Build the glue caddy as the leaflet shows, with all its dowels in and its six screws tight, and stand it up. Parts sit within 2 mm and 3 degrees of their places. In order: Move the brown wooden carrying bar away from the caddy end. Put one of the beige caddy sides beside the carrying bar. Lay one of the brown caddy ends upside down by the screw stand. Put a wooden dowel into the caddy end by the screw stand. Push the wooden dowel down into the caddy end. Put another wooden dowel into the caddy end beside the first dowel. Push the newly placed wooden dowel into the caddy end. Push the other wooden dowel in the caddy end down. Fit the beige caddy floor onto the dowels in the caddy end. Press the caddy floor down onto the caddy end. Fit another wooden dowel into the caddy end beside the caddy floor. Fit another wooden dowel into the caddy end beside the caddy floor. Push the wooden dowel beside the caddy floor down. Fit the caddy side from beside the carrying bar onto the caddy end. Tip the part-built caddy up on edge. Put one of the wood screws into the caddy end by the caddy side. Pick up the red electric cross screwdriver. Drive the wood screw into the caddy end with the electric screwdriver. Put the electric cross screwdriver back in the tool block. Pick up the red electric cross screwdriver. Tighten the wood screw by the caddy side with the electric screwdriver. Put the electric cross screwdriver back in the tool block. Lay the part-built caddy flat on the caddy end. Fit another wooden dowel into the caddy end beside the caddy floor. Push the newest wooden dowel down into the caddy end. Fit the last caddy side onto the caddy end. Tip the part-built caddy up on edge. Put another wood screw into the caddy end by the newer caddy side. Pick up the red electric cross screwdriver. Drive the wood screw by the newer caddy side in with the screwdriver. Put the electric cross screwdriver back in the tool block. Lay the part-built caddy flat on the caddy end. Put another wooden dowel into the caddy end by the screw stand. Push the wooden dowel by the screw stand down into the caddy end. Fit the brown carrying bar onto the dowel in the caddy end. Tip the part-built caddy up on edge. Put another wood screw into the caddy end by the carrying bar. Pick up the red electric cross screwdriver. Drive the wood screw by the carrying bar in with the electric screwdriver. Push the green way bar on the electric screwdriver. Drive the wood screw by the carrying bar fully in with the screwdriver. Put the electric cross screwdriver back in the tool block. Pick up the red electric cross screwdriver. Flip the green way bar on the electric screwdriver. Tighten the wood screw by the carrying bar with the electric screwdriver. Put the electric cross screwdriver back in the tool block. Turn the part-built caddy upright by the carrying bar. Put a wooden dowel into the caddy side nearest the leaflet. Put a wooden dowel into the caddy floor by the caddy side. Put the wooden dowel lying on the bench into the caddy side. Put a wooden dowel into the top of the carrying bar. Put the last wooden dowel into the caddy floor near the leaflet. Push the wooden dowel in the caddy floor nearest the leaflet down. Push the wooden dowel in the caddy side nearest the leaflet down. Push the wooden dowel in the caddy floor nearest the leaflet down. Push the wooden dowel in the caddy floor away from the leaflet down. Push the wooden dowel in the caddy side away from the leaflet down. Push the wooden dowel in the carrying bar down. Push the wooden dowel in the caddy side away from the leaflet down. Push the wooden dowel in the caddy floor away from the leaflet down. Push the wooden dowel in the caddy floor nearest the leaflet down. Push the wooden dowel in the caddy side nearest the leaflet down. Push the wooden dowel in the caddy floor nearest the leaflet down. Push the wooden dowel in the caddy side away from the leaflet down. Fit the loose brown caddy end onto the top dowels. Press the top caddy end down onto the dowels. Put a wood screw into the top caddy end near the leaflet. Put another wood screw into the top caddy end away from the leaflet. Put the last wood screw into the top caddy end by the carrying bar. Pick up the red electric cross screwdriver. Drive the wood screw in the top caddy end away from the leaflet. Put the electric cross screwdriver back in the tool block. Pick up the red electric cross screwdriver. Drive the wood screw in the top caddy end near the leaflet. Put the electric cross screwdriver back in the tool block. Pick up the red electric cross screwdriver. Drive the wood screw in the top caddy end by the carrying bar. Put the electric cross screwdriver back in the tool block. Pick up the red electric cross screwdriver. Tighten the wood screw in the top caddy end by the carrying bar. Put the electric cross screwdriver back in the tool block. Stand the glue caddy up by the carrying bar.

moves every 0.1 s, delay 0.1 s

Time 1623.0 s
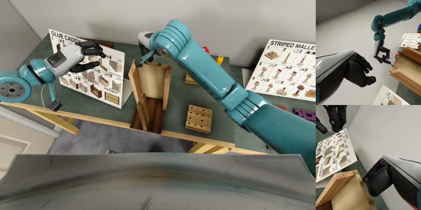C562 R485593349484597519462477589000t521545580i518542622m506544574e559584288 L450579333542565563438571467021t515471624i521435626m504435626e364541250 E500562

R487500500
R487499499
R488499499
R489500500
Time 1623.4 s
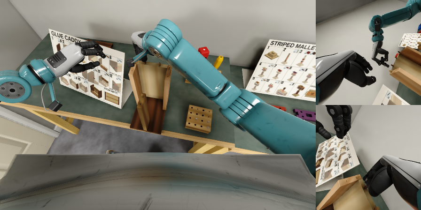C562 R480593349485597519462477589000t521545580i518546624m506544574e556584288 L450580333542565563438571467021t515471624i521435626m504435626e364541250 E500562

R490501500
R492501500
R495501500
R498502500
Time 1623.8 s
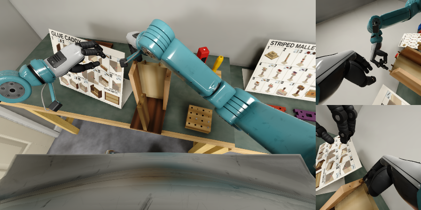C562 R476593349484597519462477589000t521544580i518546624m506544574e552583289 L450580333542565563438571467021t515471624i521435626m504435626e364541250 E500562

hold
R500502499
hold
R500500500
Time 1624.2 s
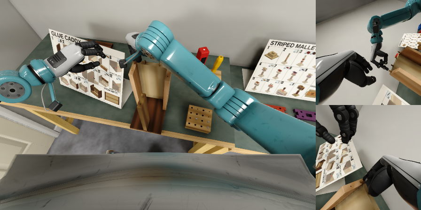C562 R476594349484597519462476589000t521544580i518546624m506544574e552583288 L450580333542565563438571467021t515471624i521435626m504435626e364541250 E500562

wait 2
R500502501
R499504502
R500505501
R500505500
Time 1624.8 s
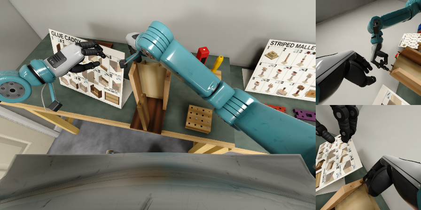C562 R476595350484597519462477589000t521544580i518546624m506544574e552583288 L450580333542565563438571467021t515471624i521435626m504435626e364541250 E500562

R501505500i499502501
R501506500
Ri499503501
hold
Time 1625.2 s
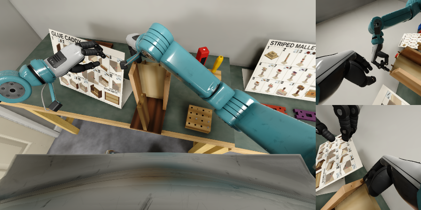C562 R476595350484597519462476589000t521545580i517547624m506544574e552584288 L450580333542565563438572467021t515471624i521435626m504435626e364542250 E500562

R501506500
hold
hold
R500508501
R500511501
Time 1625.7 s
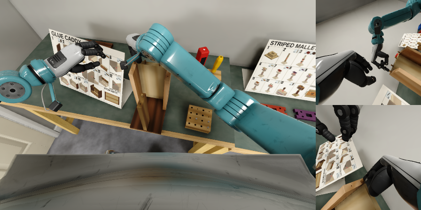C562 R476595350484597520462476589000t521545580i517547624m506544574e552584288 L450580333542565563438572467021t515471624i521435626m504435626e364542250 E500562

R500513501i499503501
R500515500
Ri499504501
R501515500i499505502
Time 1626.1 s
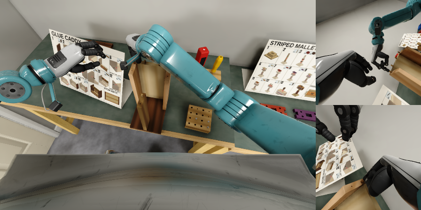C562 R475595350483596520462475589000t521545580i517546624m506544574e552584288 L450580333542565563438572468021t515471624i521435626m504435626e364542250 E500562

hold
hold
R501518500
R501520500i499505502
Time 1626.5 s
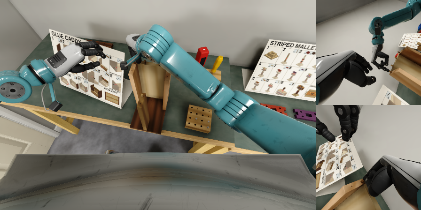C562 R475595350483596520462474589000t521545580i517547624m506544574e552584288 L450580333542565563438572467021t515471624i521435626m504435626e364542250 E500562

R502522501e504503497
hold
R502522501i499506502
hold
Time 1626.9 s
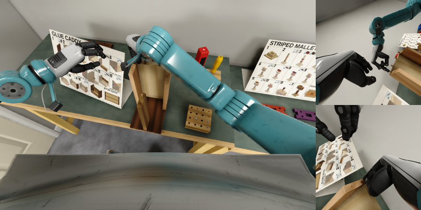C562 R475596351482596521462474589000t521545580i517546624m506544574e553584289 L450580333542565563438572468021t515471624i521435626m504435626e364542251 E500562

Ri499507502
hold
Ri499507502
R501520501i499508502
R501517501
R501513501
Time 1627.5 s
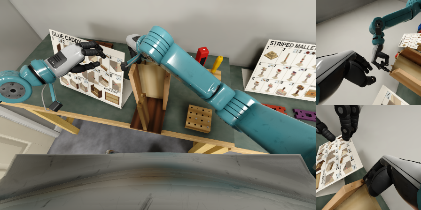C562 R475596351483596521462474589000t521544580i517546624m506544574e553584289 L450580333542565563438572468021t515471624i521435626m504435626e364542251 E500562

R502508501i498509502
R501505501
R500501501i498509503
R500498501
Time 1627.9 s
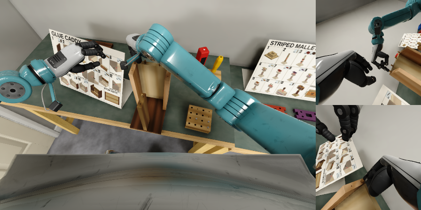C562 R475595350484597519462476589000t521544580i517547624m506544574e553583289 L450580333542565563438572467021t515471624i521435626m504435626e364542250 E500562

R500494500
R500490499i500497499
R501489499i501495499
R505489499i501495499
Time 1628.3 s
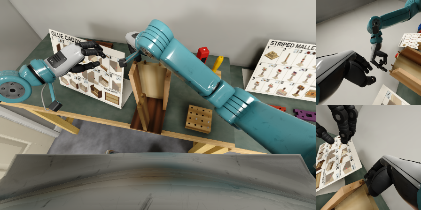C562 R476592349484597519462477589000t521545580i516554626m506544574e552582289 L450580333542565563438572467021t515471624i521435626m504435626e364541250 E500562

R509489499i501495499
R515493497
R519497496
R518499495
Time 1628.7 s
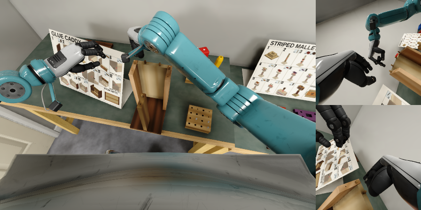C562 R479589349484597519462476589000t521545580i517548625m506544574e555582290 L450580333542565563438572467021t515471624i521435626m504435626e364541250 E500562

R514499496
R510499498
R506499499
R503500500
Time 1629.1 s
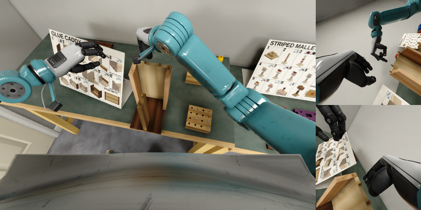C562 R486588347484597519462476589000t521545580i517548625m506544574e560583289 L450580333542565563438572467021t515471624i521435626m504435626e364542250 E500562

hold
hold
hold
hold
R496501500
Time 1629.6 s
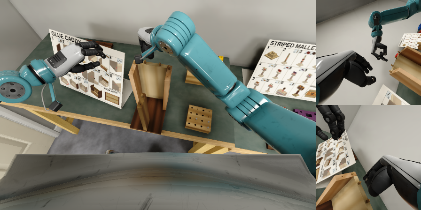C562 R486588347484597519462477589000t521545580i517548625m506544574e560583288 L450580333542565563438571467021t515471624i521435626m504435626e364542250 E500562

R492502501
R487504503
R484505503
R483506504
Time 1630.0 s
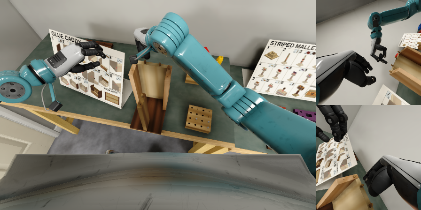C562 R482589348485597519462477589000t521545580i517548625m506544574e558583289 L450580333542565563438571467021t515471624i521435626m504435626e364542250 E500562

R483507504
R487506502
R493506501
R497505501
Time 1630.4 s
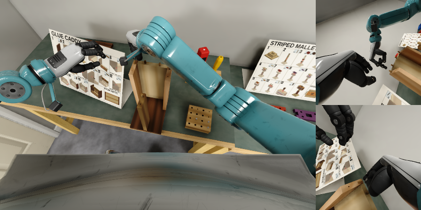C562 R476592349485597519462477589000t521545580i517548625m506544574e552583289 L450580333542565563438571467021t515471624i521435626m504435626e364542250 E500562

R499505500
hold
hold
hold
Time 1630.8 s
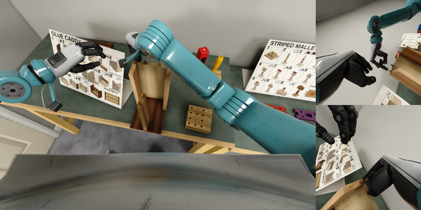C562 R476593349484597519462476589000t521545580i517548625m506544574e552583288 L450580333542565563438571467021t515471624i521435626m504435626e364542250 E500562

R500502500
R500504500
R500505500
R500505500
R500505500
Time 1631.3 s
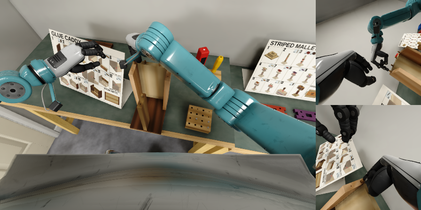C562 R476595349484597519462477589000t521545580i517548625m506544574e552584288 L450580333542565563438571467021t515471624i521435626m504435626e364542250 E500562

R500505500e503500501
R500505500
Ri500499500
hold
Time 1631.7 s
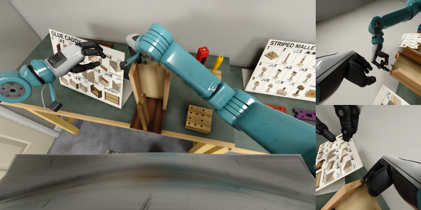C562 R476595350484597519462476589000t521545580i517547624m506544574e553583289 L450580333542565563438571467021t515471624i521435626m504435626e364542250 E500562

Ri500501500
R501505499
R501508499i499502501
R502511499
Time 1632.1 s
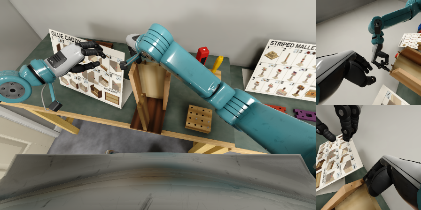C562 R476595349484597519462476589000t521544580i518546624m506544574e553584288 L450580333542565563438571467021t515471624i521435626m504435626e364541250 E500562

R502514499
R501518500
R501520500
R501522500i499500500
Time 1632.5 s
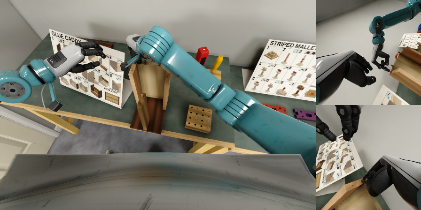C562 R475596350483596521462474589000t521545580i517547624m506544574e553584288 L450580333542565563438572468021t515471624i521435626m504435626e364542250 E500562

hold
Ri499501500
Ri499503501
hold
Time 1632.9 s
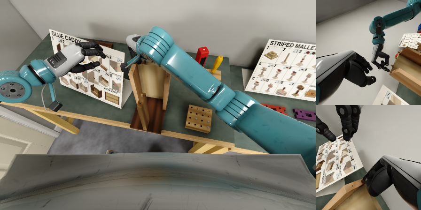C562 R475596350482596521462473589000t521545580i517546624m506544574e553584288 L450580333542565563438572467021t515471624i521435626m504435626e364542251 E500562

R502522499i500501501
R502523499i499503501
R501524500
hold
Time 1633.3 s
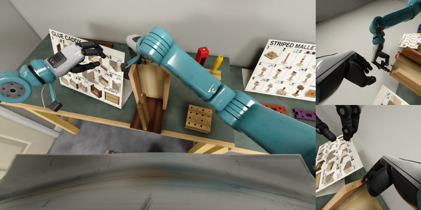C562 R475596350482596521462473589000t521545580i517547624m506544574e553584288 L450580333542565563438572468021t515471624i521435626m504435626e364542251 E500562

Ri499504501
hold
Ri499505501
hold
R502524499
Ri499506502
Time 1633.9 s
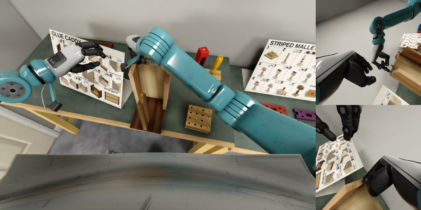C562 R475596350482596521462473589000t521544580i517547624m506544574e553585288 L450580333542565563438572468021t515471624i521435626m504435626e364542251 E500562

hold
R501524500i499506502
hold
hold
R501521500
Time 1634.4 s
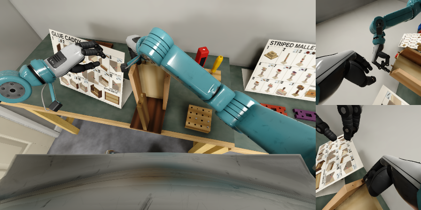C562 R475596350482596521462473589000t521545580i517548624m506544574e553585288 L450579333542565563438572468021t515471624i521435626m504435626e364542251 E500562

R501518500
R501515501
R501511501
R501506501
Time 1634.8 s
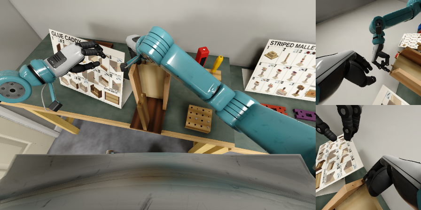C562 R475596349483597520462475589000t521545580i517548625m506544574e553584288 L450580333542565563438571467021t515471624i521435626m504435626e364542250 E500562

R501502501
R501498501
R501494501
R501494501i499502500
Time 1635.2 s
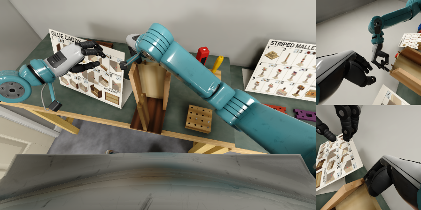C562 R476594349484597519462477589000t521545580i516552626m506544574e553583288 L450579333542565563438571467021t515471624i521435626m504435626e364541250 E500562

R502495500i500497499
R506497500i501496499
R511499501i501496499
R513500501i500498499
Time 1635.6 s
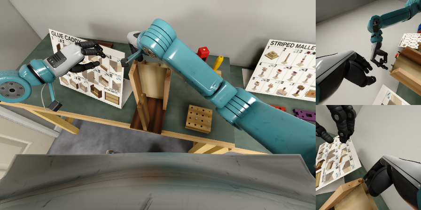C562 R478593349484597519462476589000t521545580i517549625m506544574e554583289 L450580333542565563438572467021t515471624i521435626m504435626e364541250 E500562

R513501501
R512501501
R512500501i500499500
R510500501i500498500
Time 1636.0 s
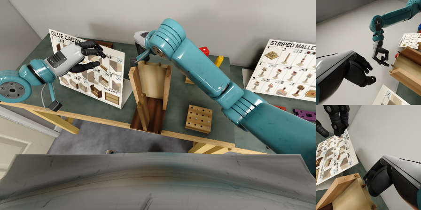C562 R484593350484597519462476589000t521545580i517548624m506544574e559584288 L450580333542565563438572467021t515471624i521435626m504435626e364541250 E500562

R508500501i500499500
R505501500i500501500
hold
hold
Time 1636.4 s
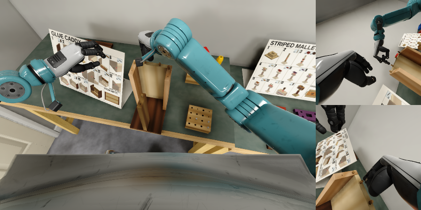C562 R486593350484597519462477589000t521544580i517547624m506544574e560584288 L450580333542565563438571467021t515471624i521435626m504435626e364541250 E500562

R500501501
Ri500502501
hold
hold
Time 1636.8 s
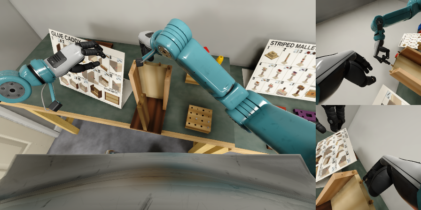C562 R486593350484597519462477589000t521544580i518546624m506544574e561584288 L450580333542565563438571467021t515471624i521435626m504435626e364541250 E500562

R500502500
R501504501
R501505501
R501505500
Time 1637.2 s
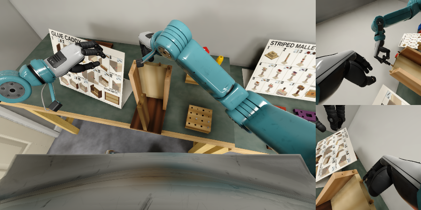C562 R486594350484597519462477589000t521544580i518548625m506544574e561585287 L450580333542565563438571467021t515471624i521435626m504435626e364541250 E500562

R501505499
R500505499
Ri499500500
hold
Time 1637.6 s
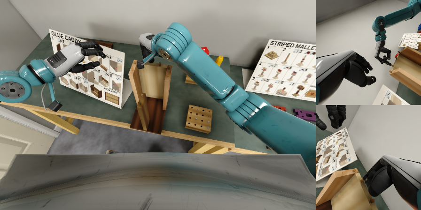C562 R486595350484597519462476589000t521545580i517548625m506544574e561585287 L450580333542565563438572467021t515471624i521435626m504435626e364541250 E500562

hold
R500507500
R500511500
R500514500
R500517501
R501519501
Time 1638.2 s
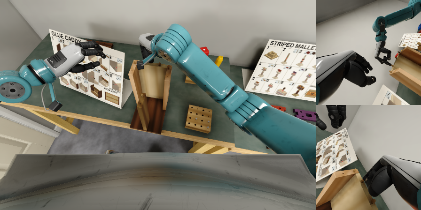C562 R486596351483596520462475589000t521545580i517547624m506544574e561586287 L450580333542565563438572467021t515471624i521435626m504435626e364542250 E500562

R501520500i499502501
R502521499i499503501
Ri499504501
hold
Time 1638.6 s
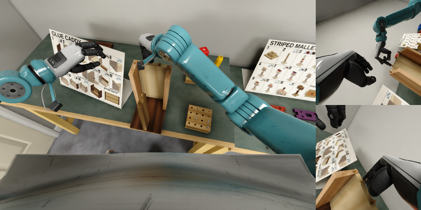C562 R486596351482596521462474589000t521544580i518546624m506544574e561586287 L450580333542565563438572468021t515471624i521435626m504435626e364542251 E500562

R501521500i499504501
hold
R502522499
R502523499
Ri499505502
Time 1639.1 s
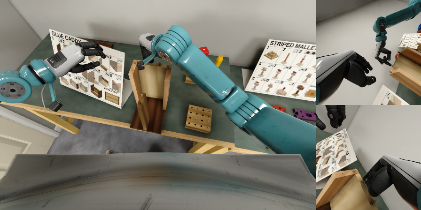C562 R486596351482596521462474589000t521544580i518545624m506544574e561586287 L450580333542565563438572468021t515471624i521435626m504435626e364542251 E500562

Ri499506502
hold
Ri499506502
Ri499506502
R502524499i499507502
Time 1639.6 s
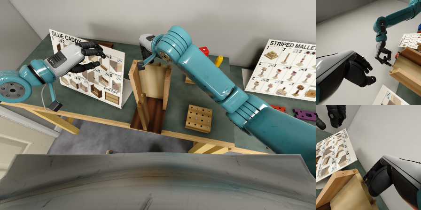C562 R486596351482596521462473589000t521545580i517547624m506544574e561586287 L450580333542565563438572468021t515471624i521435626m504435626e364542251 E500562

hold
hold
hold
R501521500
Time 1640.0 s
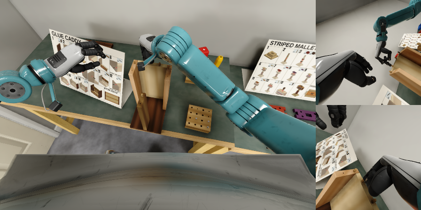C562 R486596351482596522462473589000t521545580i517548625m506544574e561586286 L450579333542565563438572468021t515471624i521435626m504435626e364542251 E500562

R501517500i499506502e502501499
R500513500
R501509500
R501505500
